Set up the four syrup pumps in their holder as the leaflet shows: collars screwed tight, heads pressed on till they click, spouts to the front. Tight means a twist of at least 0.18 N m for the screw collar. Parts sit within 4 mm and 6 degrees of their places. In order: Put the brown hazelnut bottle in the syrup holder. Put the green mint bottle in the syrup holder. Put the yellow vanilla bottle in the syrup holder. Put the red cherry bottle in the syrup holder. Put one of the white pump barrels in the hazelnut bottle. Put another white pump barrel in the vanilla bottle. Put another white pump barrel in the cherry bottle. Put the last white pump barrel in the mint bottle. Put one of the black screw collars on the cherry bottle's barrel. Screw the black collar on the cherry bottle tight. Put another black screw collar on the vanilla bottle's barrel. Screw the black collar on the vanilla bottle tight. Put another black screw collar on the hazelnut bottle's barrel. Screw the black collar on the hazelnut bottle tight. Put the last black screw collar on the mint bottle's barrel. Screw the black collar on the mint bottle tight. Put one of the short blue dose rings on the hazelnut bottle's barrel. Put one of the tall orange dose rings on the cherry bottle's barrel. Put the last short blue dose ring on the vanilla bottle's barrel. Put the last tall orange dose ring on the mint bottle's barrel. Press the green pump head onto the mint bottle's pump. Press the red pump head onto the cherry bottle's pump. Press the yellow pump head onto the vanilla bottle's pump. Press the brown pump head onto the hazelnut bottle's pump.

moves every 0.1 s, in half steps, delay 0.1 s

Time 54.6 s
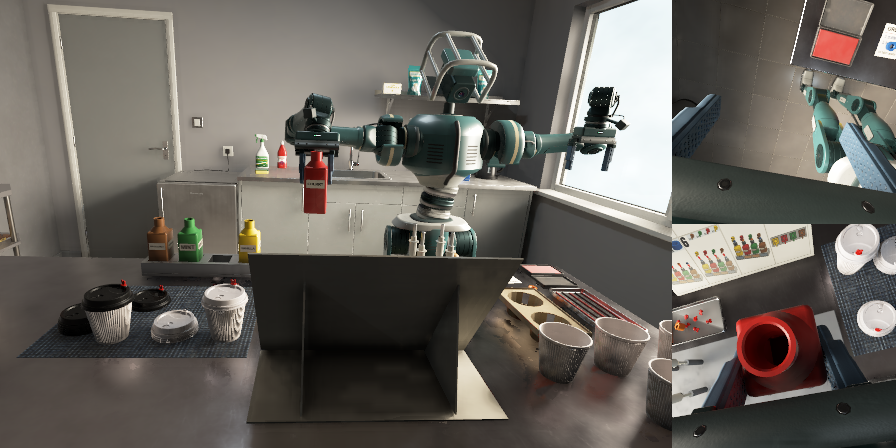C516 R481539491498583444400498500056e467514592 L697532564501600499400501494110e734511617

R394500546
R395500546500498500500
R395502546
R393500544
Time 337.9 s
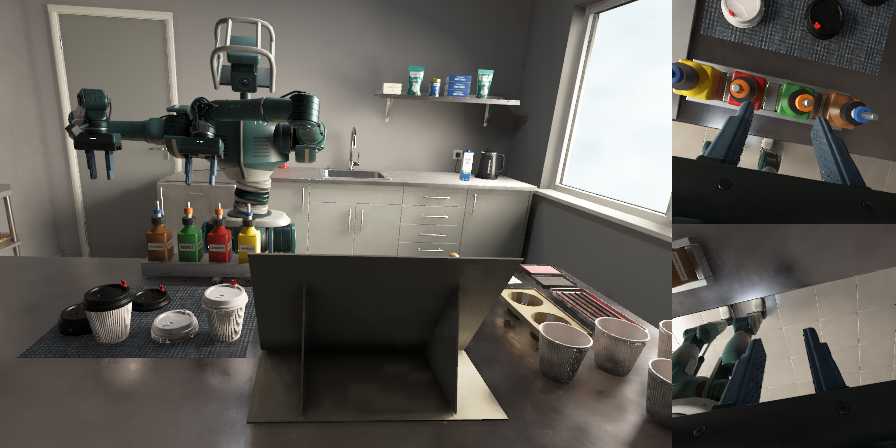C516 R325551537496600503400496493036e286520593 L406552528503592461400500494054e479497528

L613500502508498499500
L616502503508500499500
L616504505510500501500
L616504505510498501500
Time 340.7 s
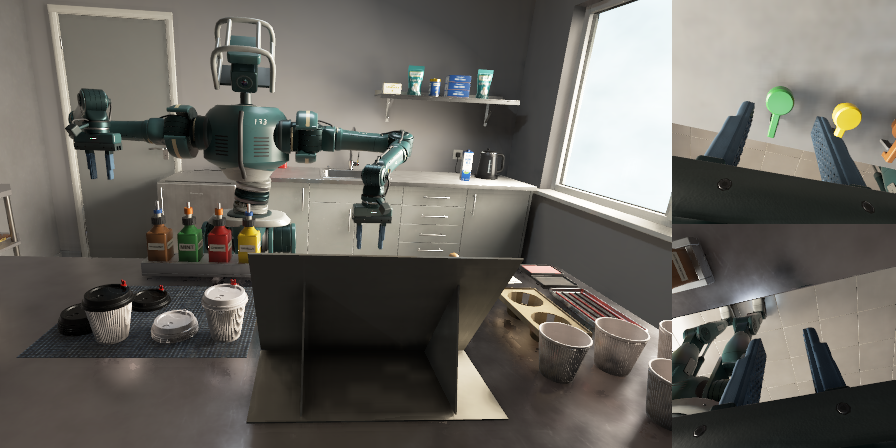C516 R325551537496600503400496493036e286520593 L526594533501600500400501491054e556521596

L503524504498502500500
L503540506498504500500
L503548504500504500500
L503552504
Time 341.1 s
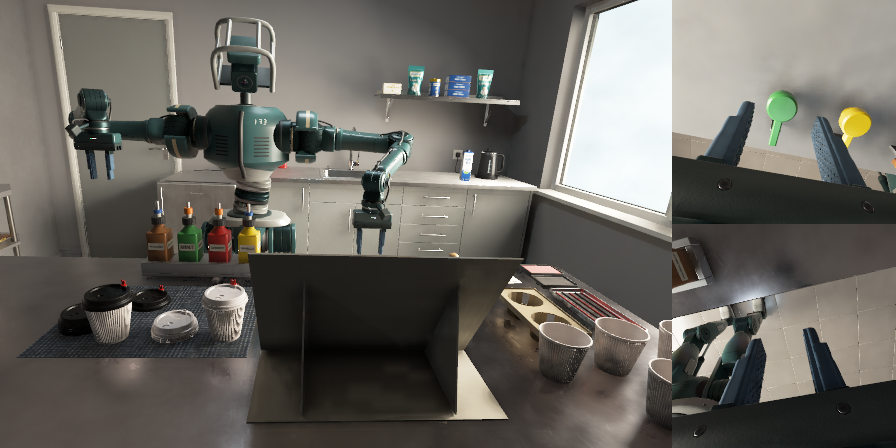C516 R325551537496600503400496493036e286520593 L527600534501600499400501493054e556522597

L502546502500502500500
L500532502
L500520502
hold
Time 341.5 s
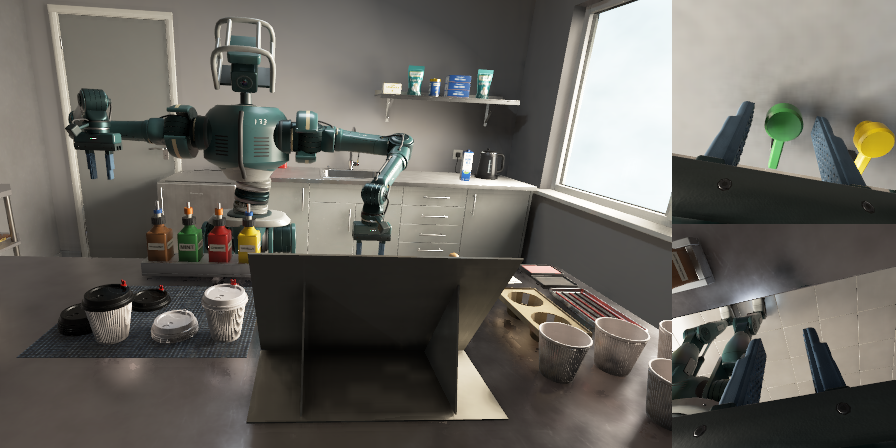C516 R325551537496600503400496493036e286520593 L527608534501600499400501494054e555523594

hold
hold
L500500498500500500460
L500500498500500500460
L500500500500500500460
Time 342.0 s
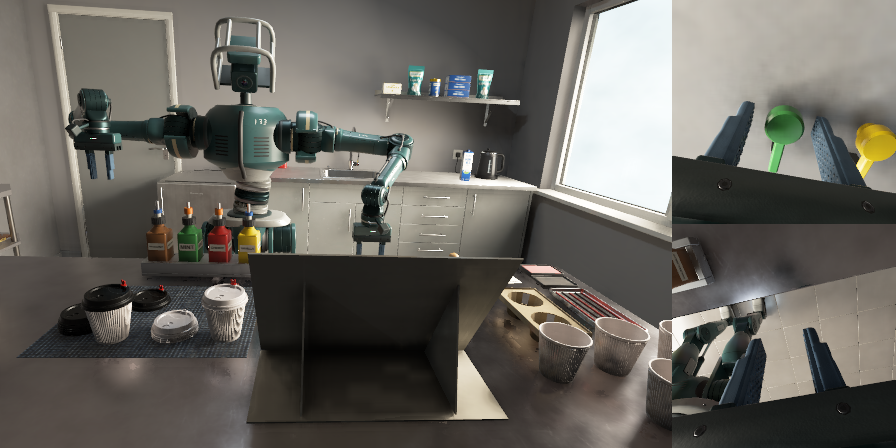C516 R325551537496600503400496493036e286520593 L528609534501600499400501494054e555524594

L500500500500500500460
L500500500500500500467
hold
L498496500
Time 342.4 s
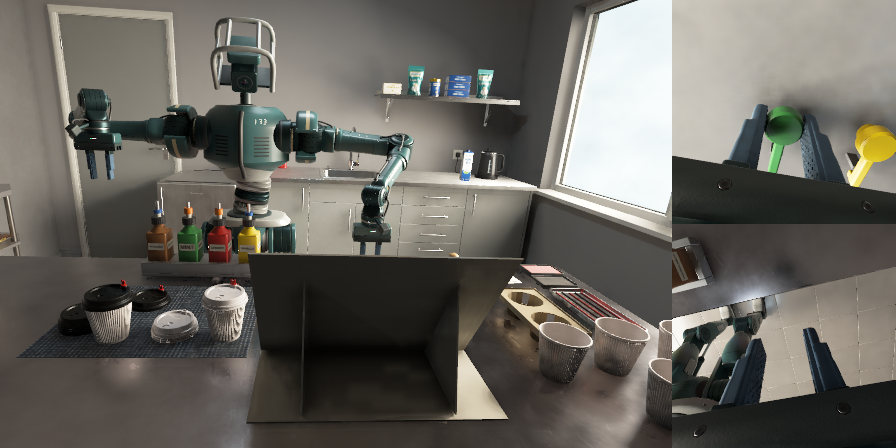C516 R325551537496600503400496493036e286520593 L528609534501600499400501494031e555524594

L498488500
L500474500
L500460502
L500454500
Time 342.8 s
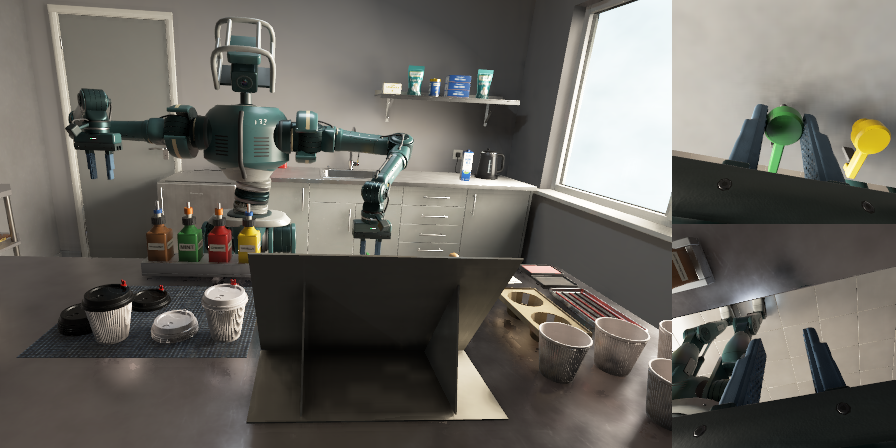C516 R325551537496600503400496493036e286520593 L527605534501600499400501494031e555523595

L500458500
L500470500
L500486500
hold
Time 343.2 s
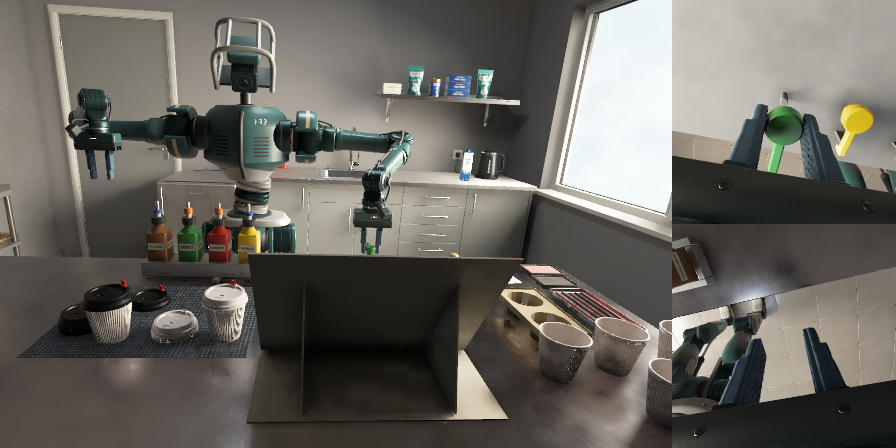C516 R325551537496600503400496493036e286520593 L527598534501600499400501494031e556522597

hold
hold
L486490498
L467478497
L447464496
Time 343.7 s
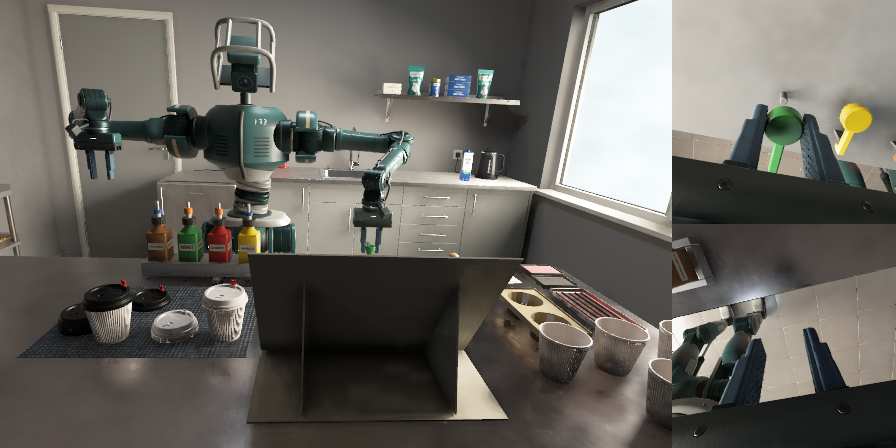C516 R325551537496600503400496493036e286520593 L526597534501600499400501494031e556522597

L430454494
L418444492e496494456
L412440491e494490446
L408438491
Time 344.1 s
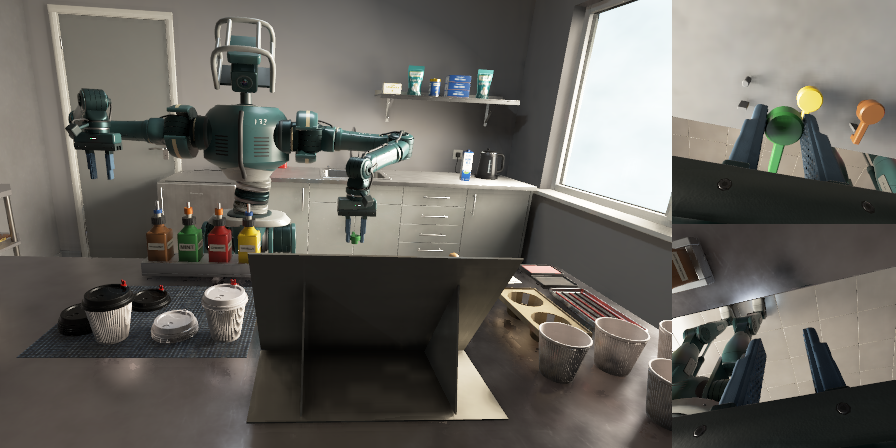C516 R325551537496600503400496493036e286520593 L513588533501600499400501494031e555521591

L406440494
L406438492
L408440491
L406440494
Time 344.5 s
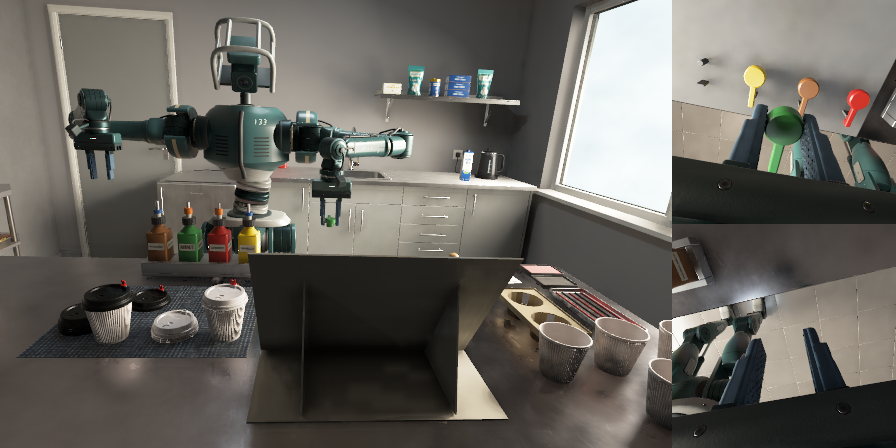C516 R325551537496600503400496493036e286520593 L494575531501600499400501494031e551519577

L406440496e456468418
L406440494
L406442492500502500500
L404452492
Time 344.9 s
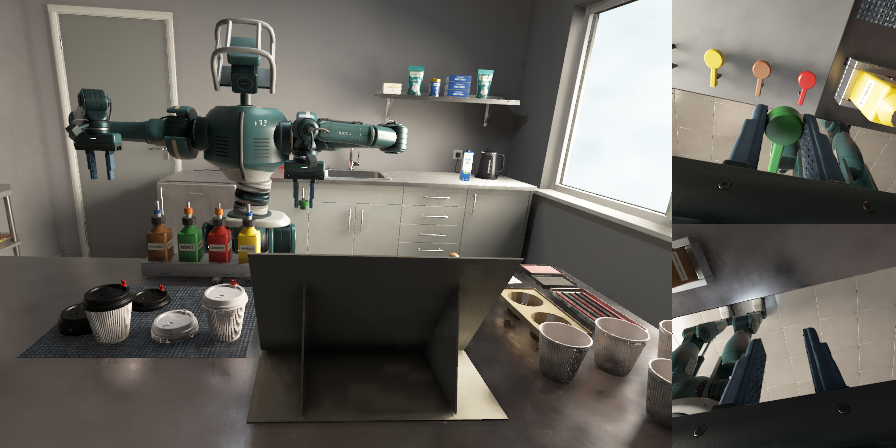C516 R325551537496600503400496493036e286521592 L474562530501600499400501494031e542513559

L400464490
L396478491
L391490490
L389496490
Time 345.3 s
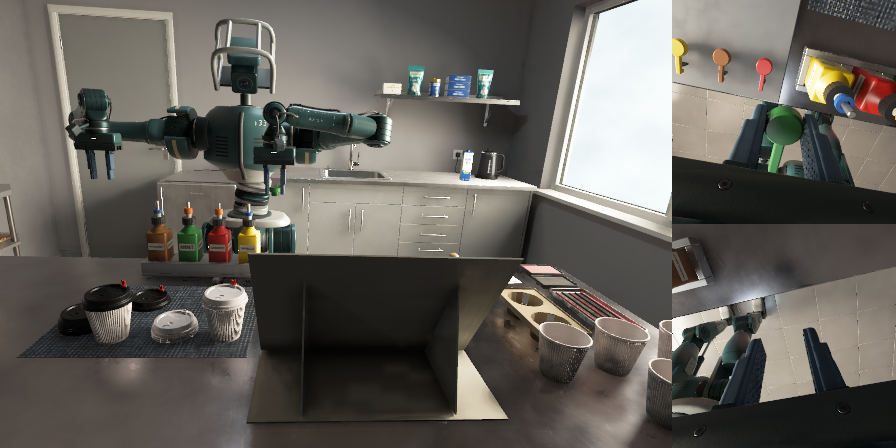C516 R325551537496600503400496493036e286521592 L454554528502600499400502495031e527508543

L390498492
L390500492e401484456
L388502492
L387502490
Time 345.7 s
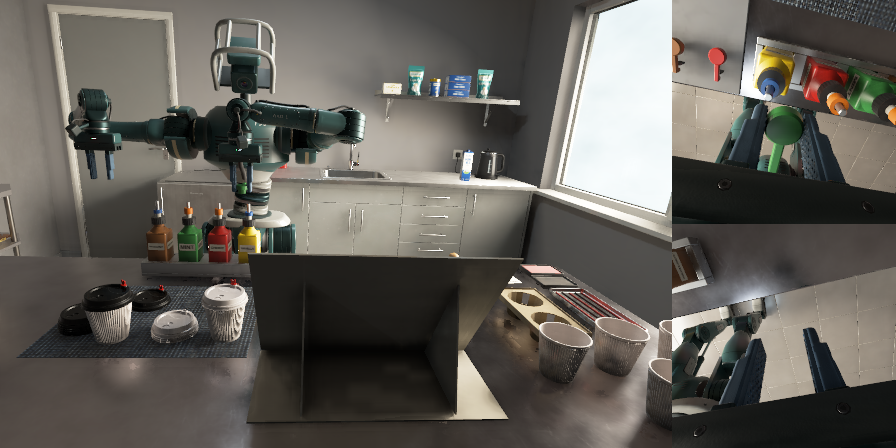C516 R325551537496600503400496493036e286520592 L431554526502600499400502495031e506505531

L390502492
L396498491498502502500
L406498492
L426498493
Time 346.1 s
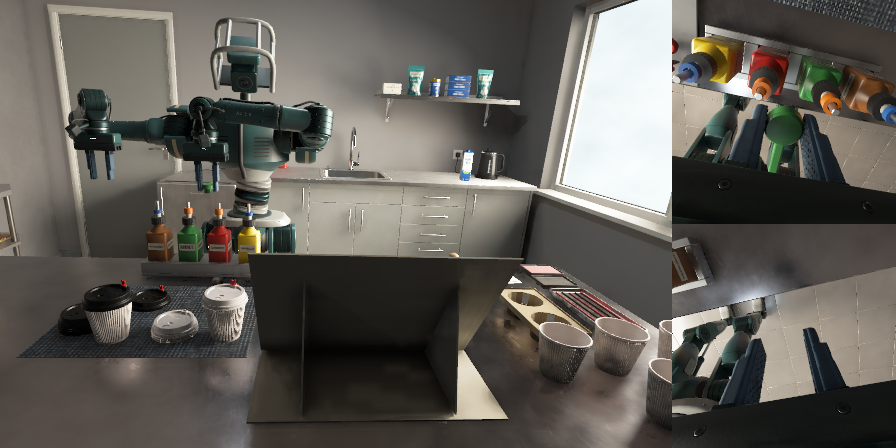C516 R325551537496600503400496493036e286520593 L410554524502600499400502495031e483504526

L449498493
L473498496
hold
hold
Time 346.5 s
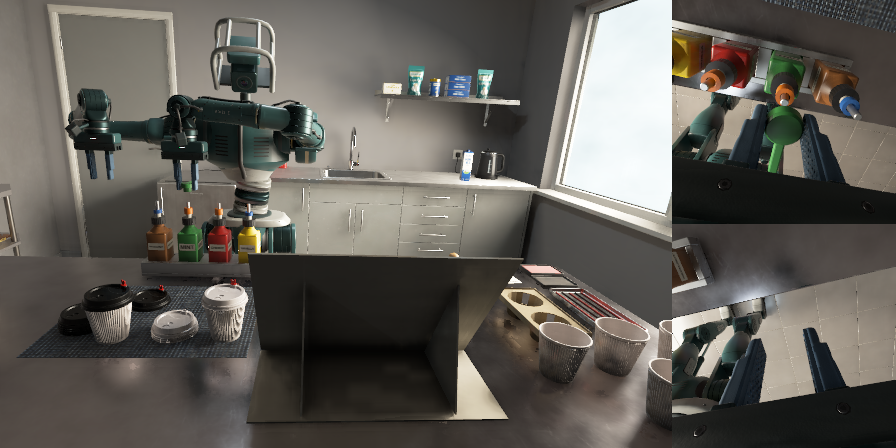C516 R325551537496600503400496493036e286520593 L396554523501600499400501496031e472504526

hold
hold
L500508500
L500516500500498500500
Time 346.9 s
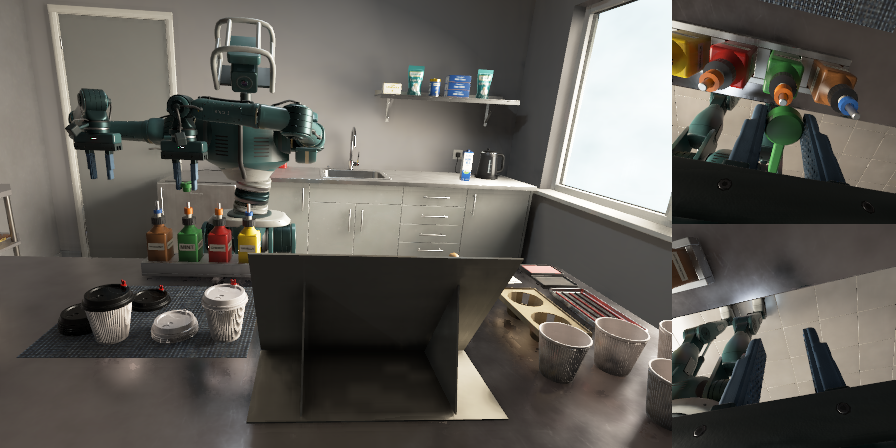C516 R325551537496600503400496493036e286520593 L396554523501600499400501496031e472504526

L500524500e504504499
L500526500500498500500
L500524500
L500522500
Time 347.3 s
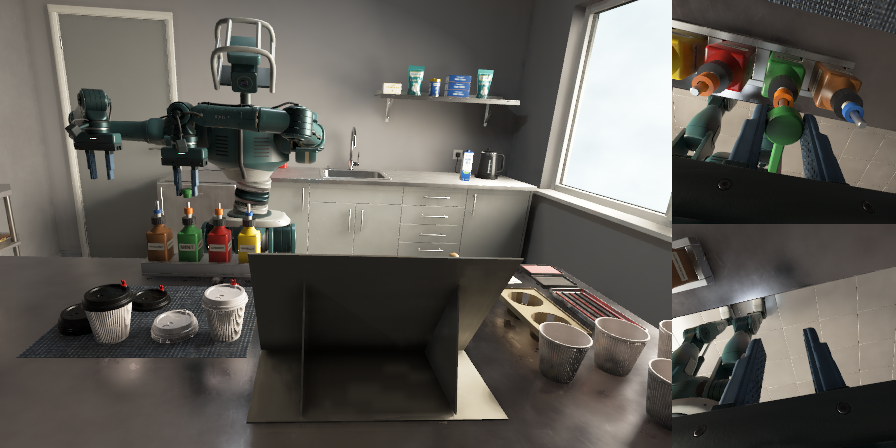C516 R325551537496600503400496493036e286520593 L396558523501600499400501495031e472505526

L500518500
L500516500
L500514500
L500516500
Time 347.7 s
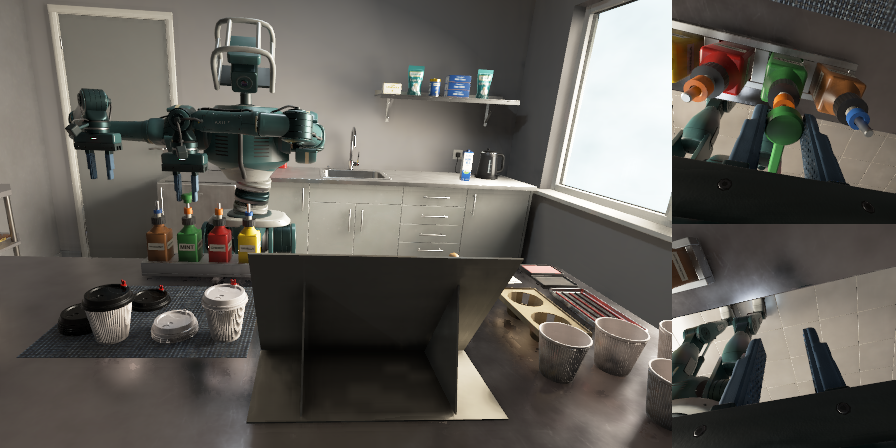C516 R325551537496600503400496493036e286520593 L396562523501600499400501494031e472508526

L500520500
L500522500
L500524500
L500522500
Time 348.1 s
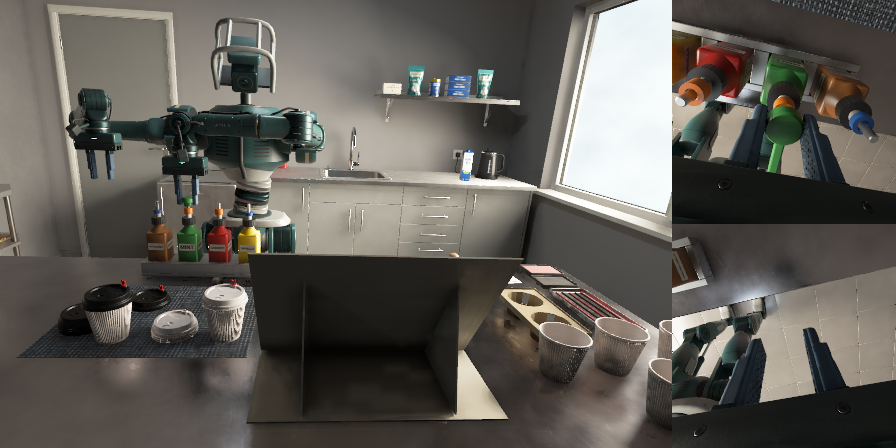C516 R325551537496600502400496493036e286520593 L396564523501600498400501494031e472509526

L500520500502500500500
hold
hold
L500512500
L500504500
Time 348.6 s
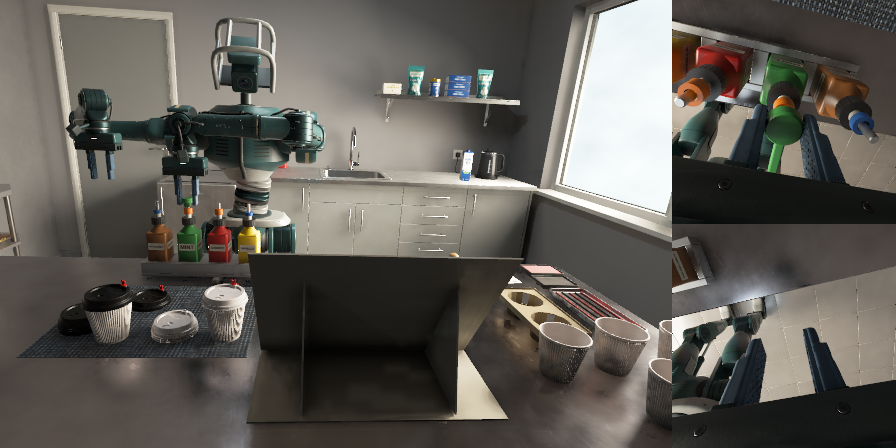C516 R325551537496600502400496493036e286520593 L396564523500600499400500494031e472509525

L498496500
L498490500
hold
L500494500
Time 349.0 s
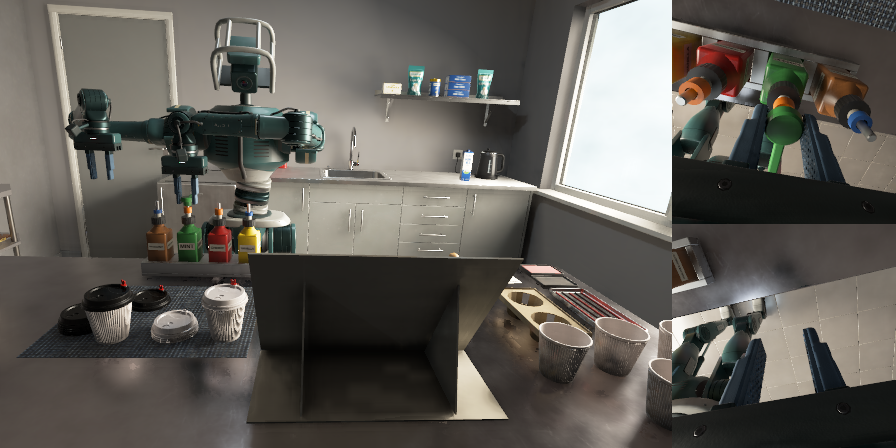C516 R325551537496600503400496493036e286520593 L396563523501600499400501494031e472509526

hold
hold
hold
L500502500
L500506500
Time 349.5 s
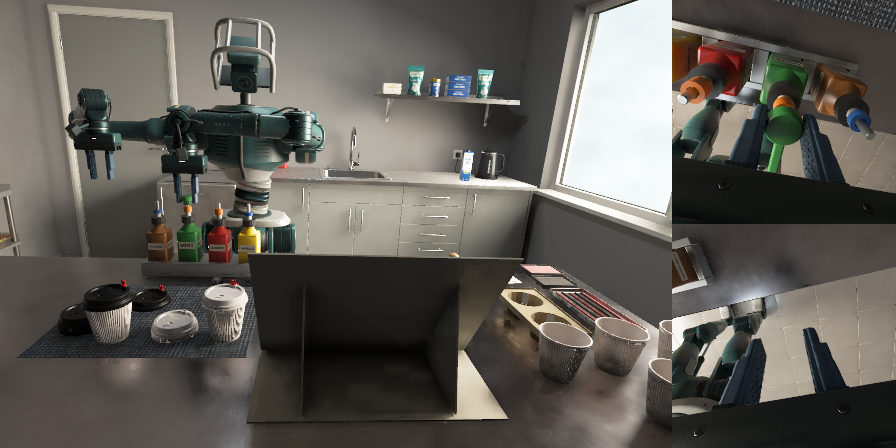C516 R325551537496600503400496493036e286520593 L396563523501600499400501494031e472509526

L500508500
L500506502500500500517
L500504502
hold
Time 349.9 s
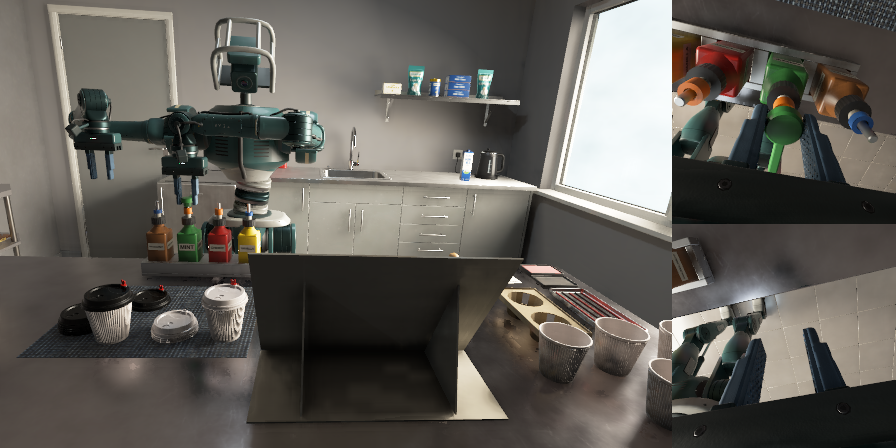C516 R325551537496600503400496493036e286520593 L396564523501600499400501494031e472509525

hold
L500498500
L500488500
L500472500500500500506
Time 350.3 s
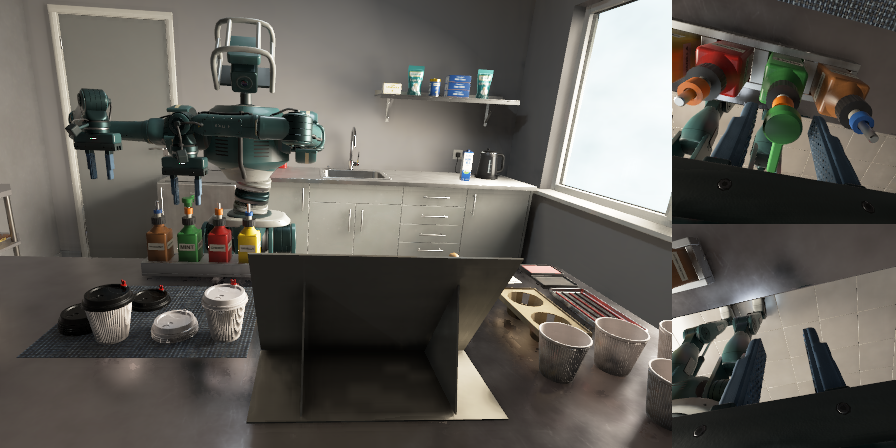C516 R325551537496600503400496493036e286520593 L396564523501600499400501494048e472509525

L500448500
L502428500
L508414501500498500500e503450510
L516412502
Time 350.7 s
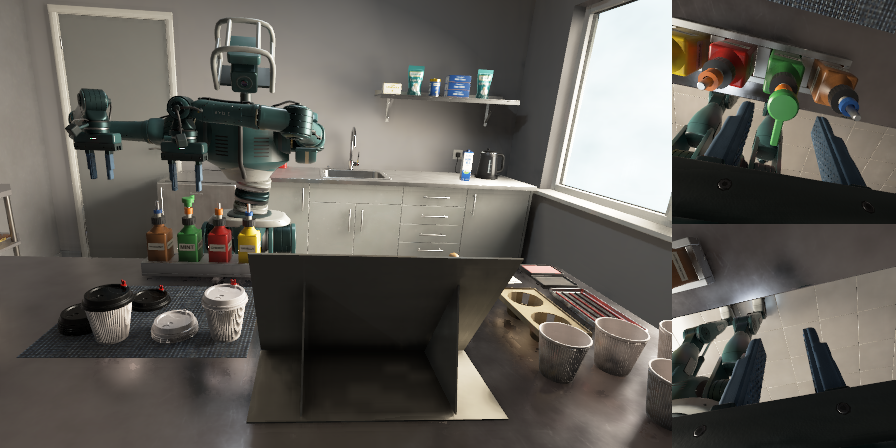C516 R325551537496600503400496493036e286520593 L396554523501600499400501494054e472505526

L539426502
L563448505
L590474507
L607490511500498500500
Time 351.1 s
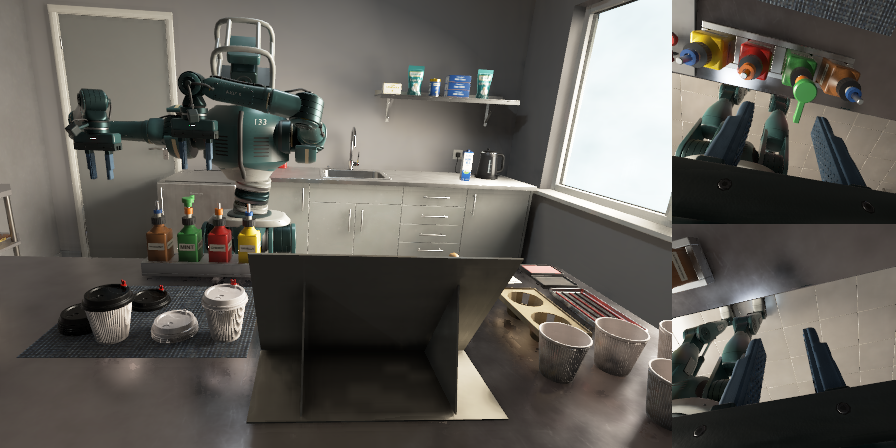C516 R325551537496600503400496493036e286520593 L406538524500600499400500494054e479497528

L615500511
L615502511e609508525
L613506510
L606514509
